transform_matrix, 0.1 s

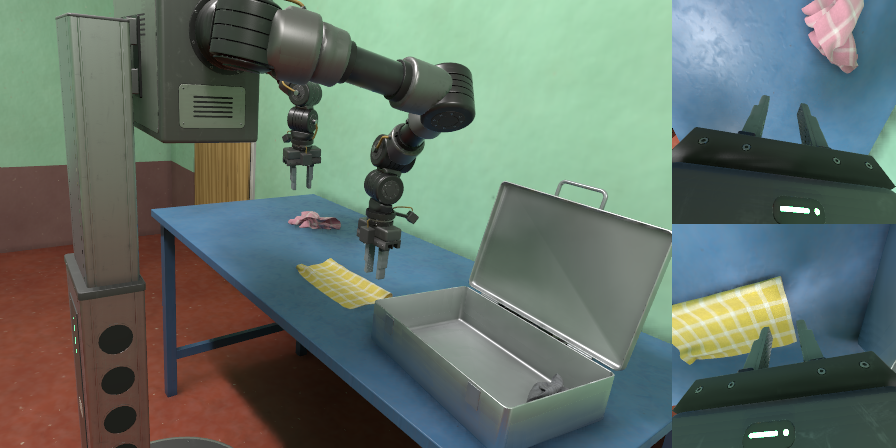R 461 -149 84, 0 0 -100, 1 -100 0, 35. L 522 334 182, 9 9 -99, 99 -14 7, 40. Base. Camera -268 -1038 541, 54 79 -29, 84 -54 8
right matrix: 1.000 0.007 0.000 0.461 0.007 -1.000 0.002 -0.149 0.000 -0.002 -1.000 0.084; gripper: 0.035
left matrix: 0.129 0.988 0.085 0.522 0.987 -0.136 0.085 0.334 0.096 0.073 -0.993 0.182; gripper: 0.040
base: 0.000 0.000 0.000

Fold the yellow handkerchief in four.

right matrix: 1.000 0.007 0.002 0.460 0.007 -1.000 0.002 -0.149 0.002 -0.002 -1.000 0.071
left matrix: 0.129 0.988 0.085 0.522 0.987 -0.136 0.085 0.334 0.095 0.073 -0.993 0.182
